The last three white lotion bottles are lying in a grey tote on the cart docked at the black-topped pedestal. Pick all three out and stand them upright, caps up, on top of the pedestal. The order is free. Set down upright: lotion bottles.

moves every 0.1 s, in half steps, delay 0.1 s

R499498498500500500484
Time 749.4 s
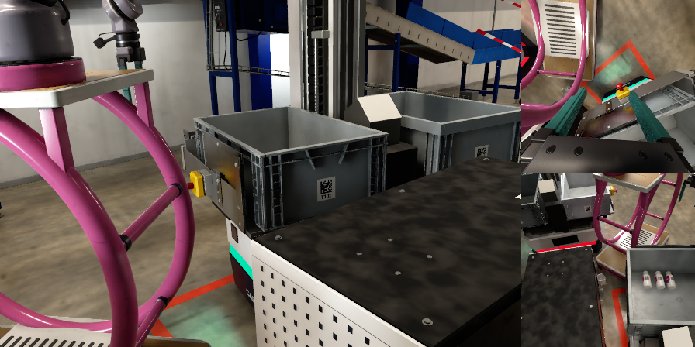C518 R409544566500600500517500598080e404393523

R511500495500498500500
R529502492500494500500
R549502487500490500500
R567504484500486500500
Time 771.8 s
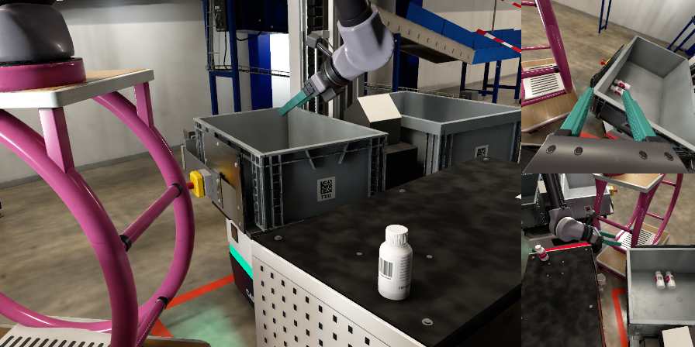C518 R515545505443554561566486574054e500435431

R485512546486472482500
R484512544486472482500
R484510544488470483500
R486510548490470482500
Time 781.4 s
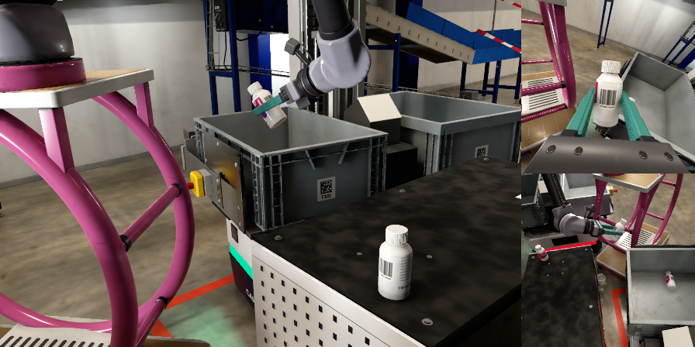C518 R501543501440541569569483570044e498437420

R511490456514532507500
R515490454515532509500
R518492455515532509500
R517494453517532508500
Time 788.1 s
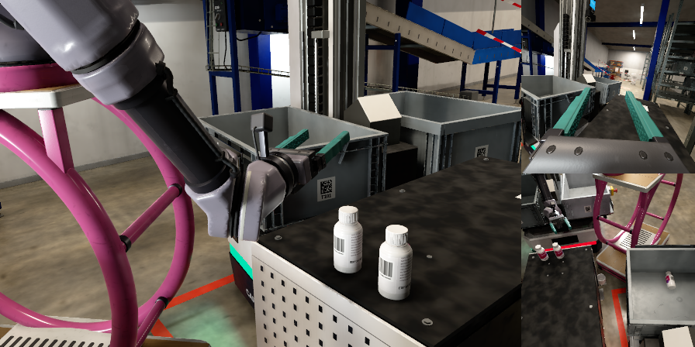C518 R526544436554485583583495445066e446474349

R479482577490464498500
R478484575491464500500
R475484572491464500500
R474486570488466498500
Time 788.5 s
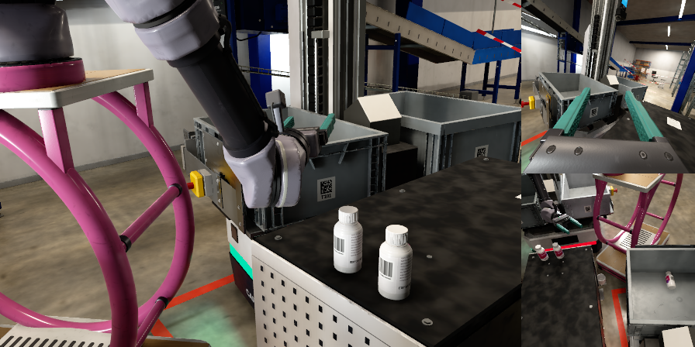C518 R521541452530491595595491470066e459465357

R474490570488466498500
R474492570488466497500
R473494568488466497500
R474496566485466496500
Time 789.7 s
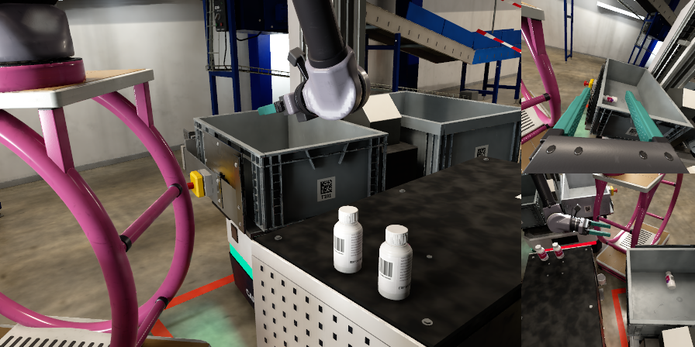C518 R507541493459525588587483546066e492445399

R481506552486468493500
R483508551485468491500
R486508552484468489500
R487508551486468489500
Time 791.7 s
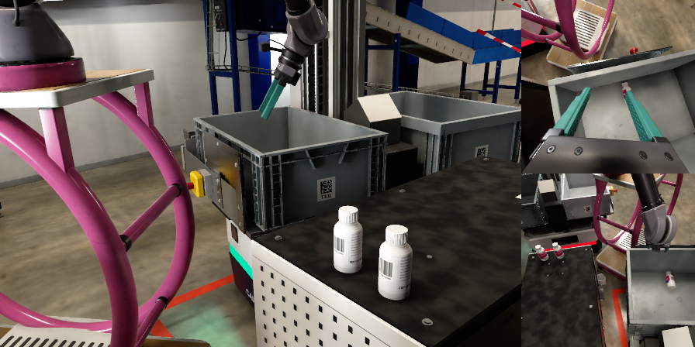C518 R499556551452588499489495599066e490433492

R484522579503474472500
R483524581504476474500e461512565
R482528584504476474500
R483536581504478474500
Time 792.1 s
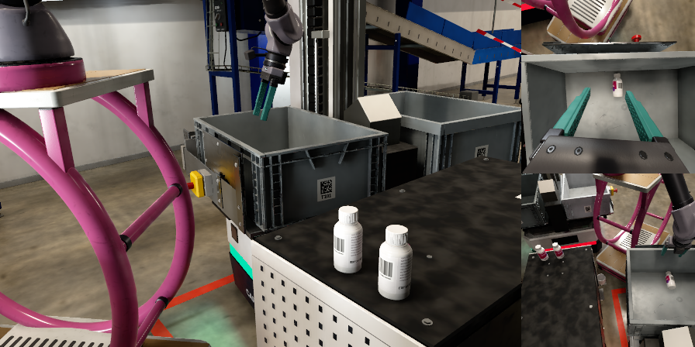C518 R497562569470595493470498595066e481436508

R483556562503484481500
R485580535502492490500
R489592514
R488596503
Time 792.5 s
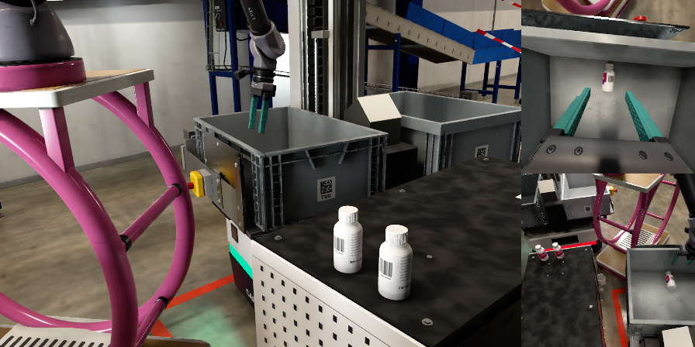C518 R494574580481598491460500592066e474446520

R488600497
R489600494
R491598495
R491600495
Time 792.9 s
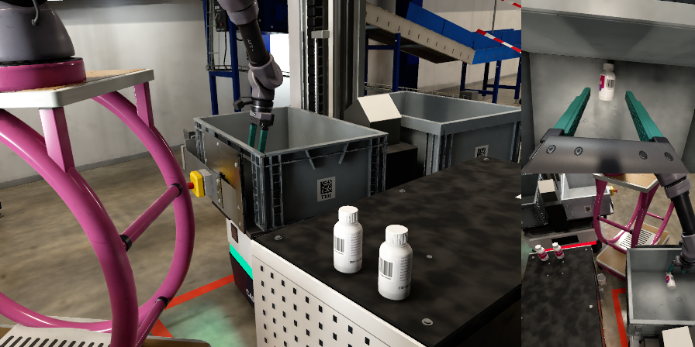C518 R491599581481598492460500592066e474463524

R492600497
R494594496
R497566497
R499536498
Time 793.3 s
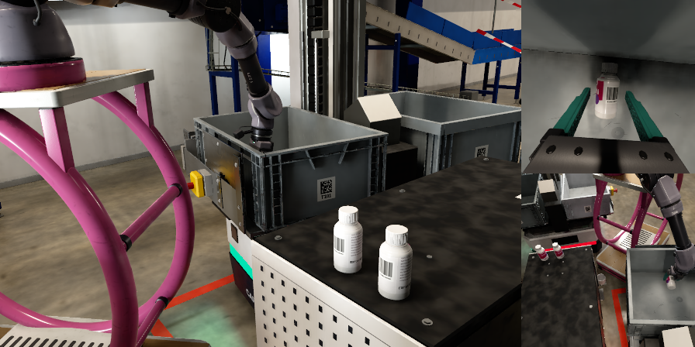C518 R490620580481598491460500592066e472484526

R500516500
R498508501
R498502501
hold
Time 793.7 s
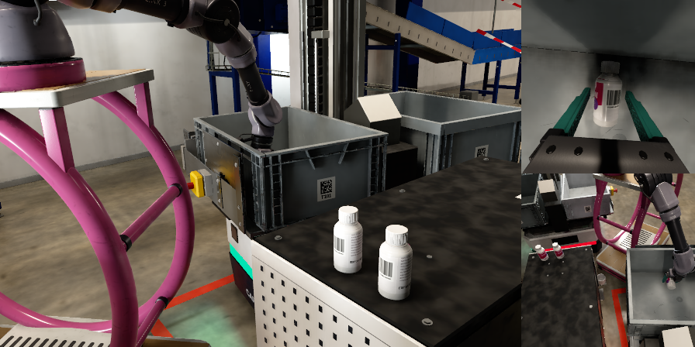C518 R490624580482598492460500592066e471490526

hold
R499498498
hold
hold
R498498496
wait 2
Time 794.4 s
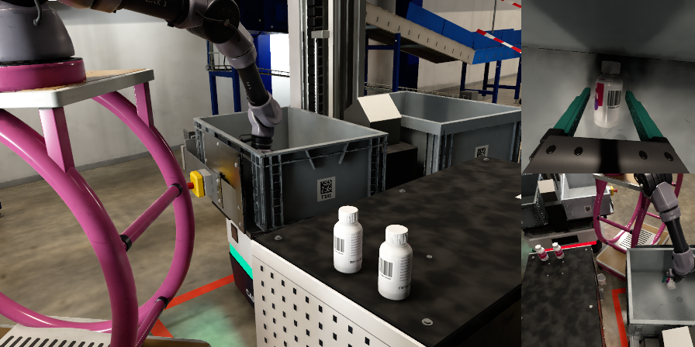C518 R490624580482598492460500592066e471491526

hold
R497498499500500500493
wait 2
R500496500499500498493
hold
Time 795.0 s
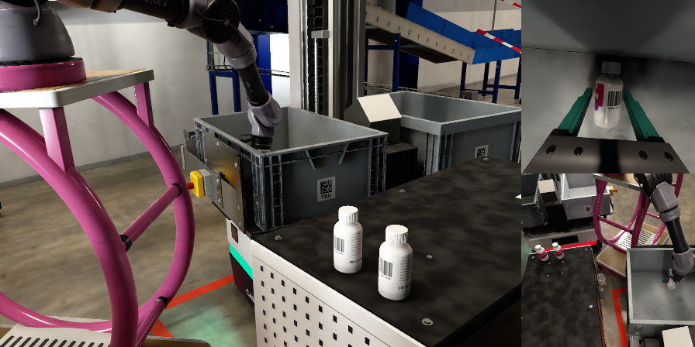C518 R490624579482598492460500592052e471490526

R499496498500500500493
R499498498
R499498498500500500493
hold
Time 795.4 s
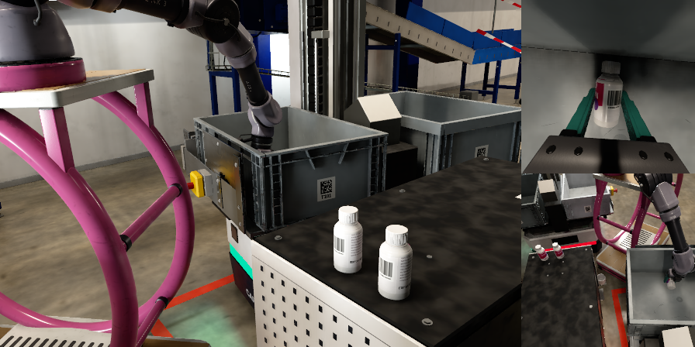C518 R490624579482598492460500592044e470490526

hold
hold
R498498501502500499493
R498498501502500499504
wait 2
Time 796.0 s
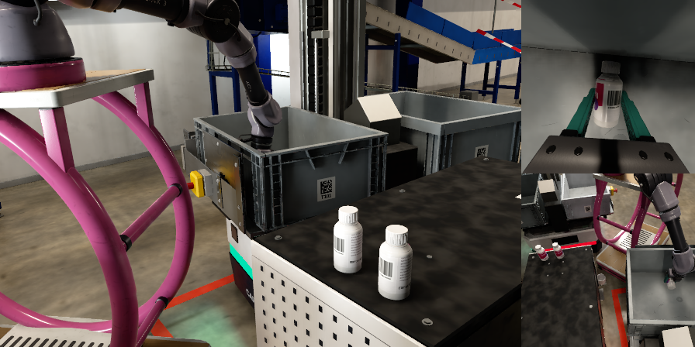C518 R490624580482598492460500592044e471490526

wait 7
R502478499
R505454502e514460496
R508424503
R509404500
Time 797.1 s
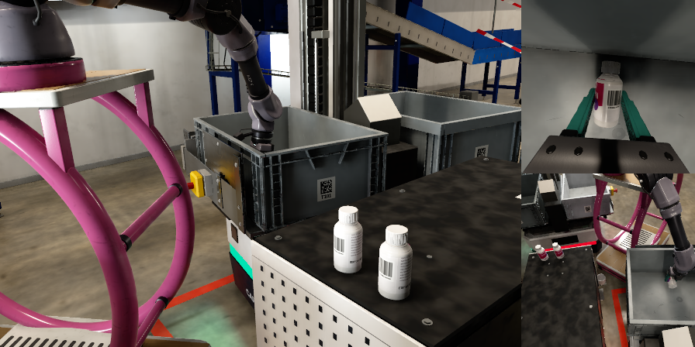C518 R490620580482598492460500592044e472486525

R510394502
R506394504
R504396505
R505396502
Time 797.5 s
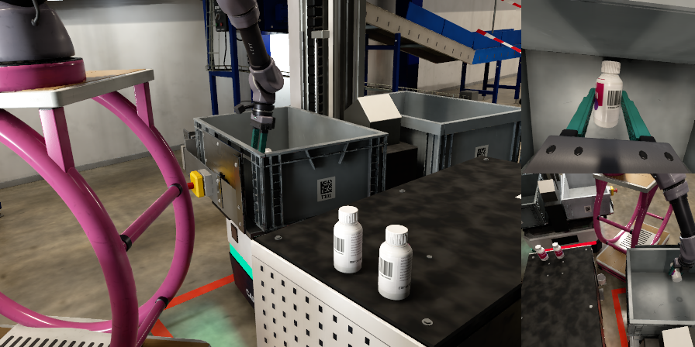C518 R493596581483598493460500592044e475466524

R506396499
R507396497498500501500
R506400484498502505500e507430471
R505410465498504510500
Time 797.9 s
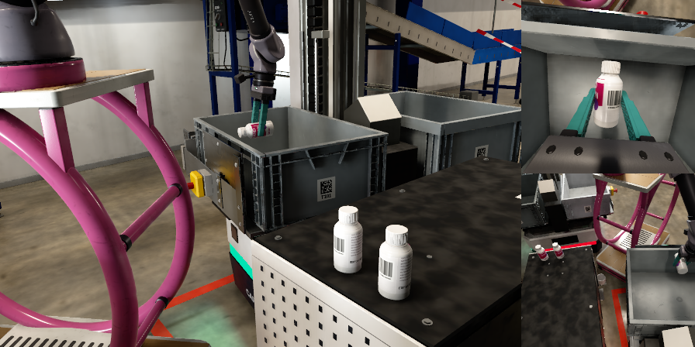C518 R494574581482598492460500592044e474447521

R503432437496512517500
R501450417495518524500
R501462408495520528500
R500468410495520528500
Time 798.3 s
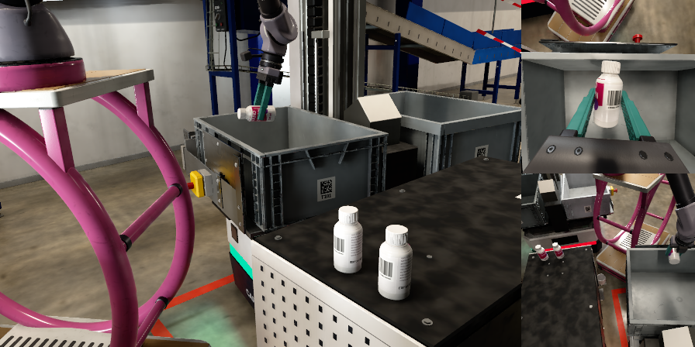C518 R495560566468595493470497595044e480435510

R497474412495522528500
R491474419496522530500
R489476424499522529500
R489480429501522528500
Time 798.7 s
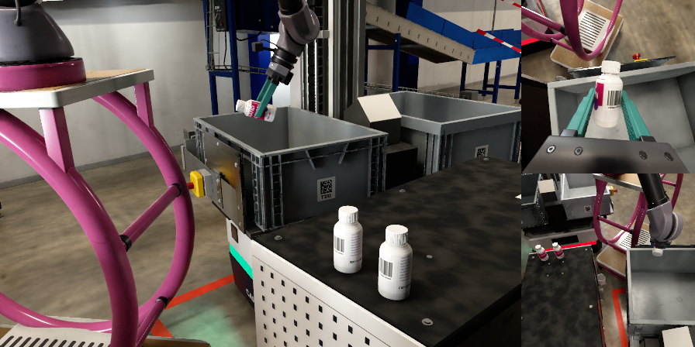C518 R494555548448585497486495599044e488432494

R487482434504524529500e538508416
R484484439506524528500
R486484443509524525500
R485482445509524525500
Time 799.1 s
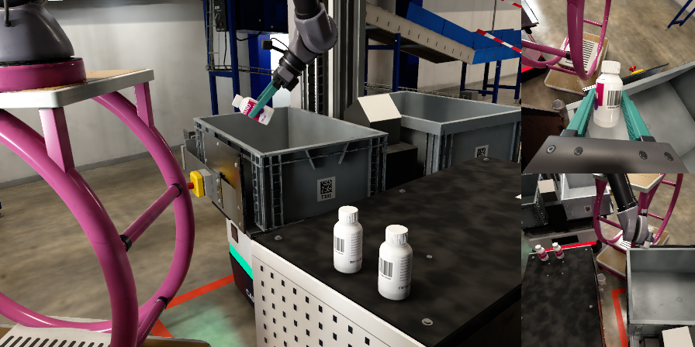C518 R492552535434574509503492600044e496432476

R486482447509524525500
R487484451510526524500
R489484455510526522500
R491482458511526521500
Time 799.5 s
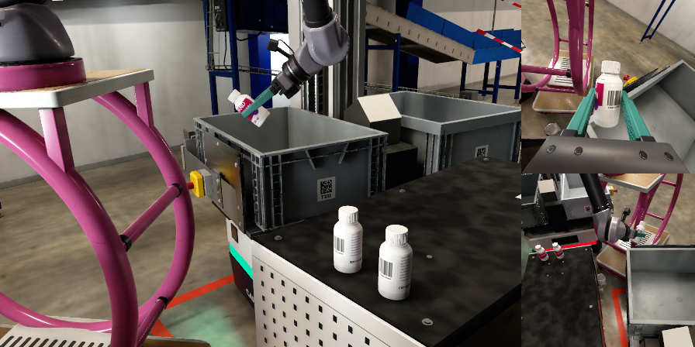C518 R489548522424558530527487595044e500434458

R490482463513526520500
R490484463513526520500
R492484466515526520500
R495482467514528518500
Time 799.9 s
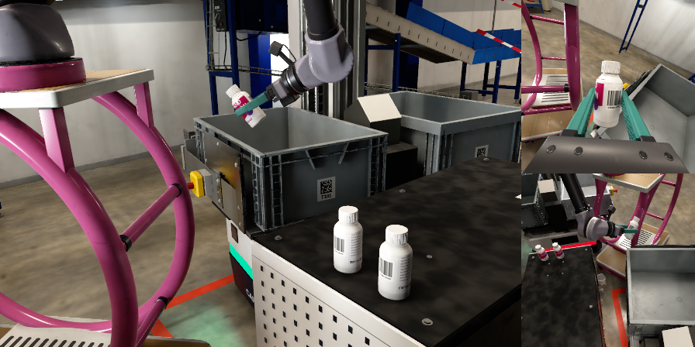C518 R487545514424543550547483587044e501437440

R497484464513528516500
R501486462515530513500
R504488463514530511500
R506490463513532510500
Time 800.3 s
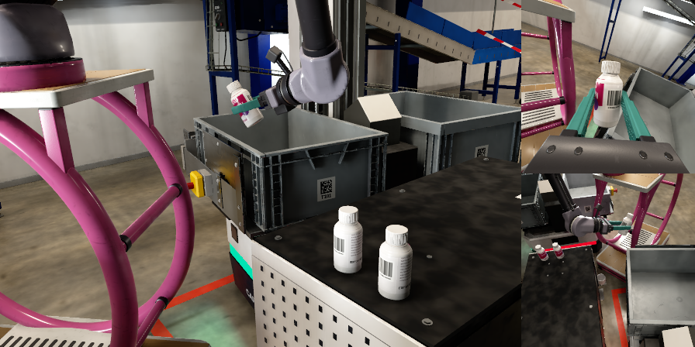C518 R487543507432530567565481574044e500442421

R506490463513532510500
R507490462515532509500
R510492463514530507500e465532410
R510492463514530507500
